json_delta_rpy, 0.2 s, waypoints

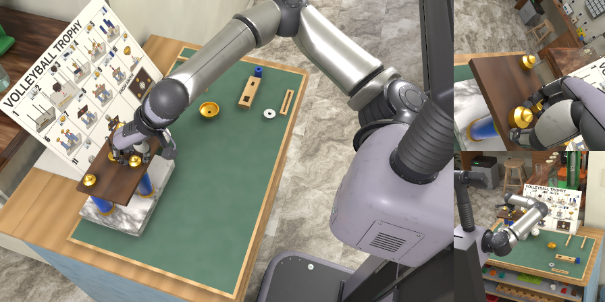R 546 20 179, 0 0 -100, 93 38 0, 17, tips 10 18 105, 14 60 105, 6 36 59, -8 35 53. Base. Camera 207 372 866, 19 -53 -83, -94 -33 -1

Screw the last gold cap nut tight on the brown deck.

{"arm": {"position": {"x": 0.4, "y": -0.3, "z": -0.1}, "grip": 0.12, "thumb": {"thumb_x": -13.4, "thumb_y": 6.1, "thumb_z": 0.0}, "index": {"index_x": 12.8, "index_y": -6.1, "index_z": 0.0}, "middle": {"middle_x": 0.0, "middle_y": 0.0, "middle_z": -0.3}, "ring": {"ring_x": 0.0, "ring_y": 0.0, "ring_z": 0.1}}, "base": {"forward": 0.1, "left": 0.0, "turn_left": 0.0}}
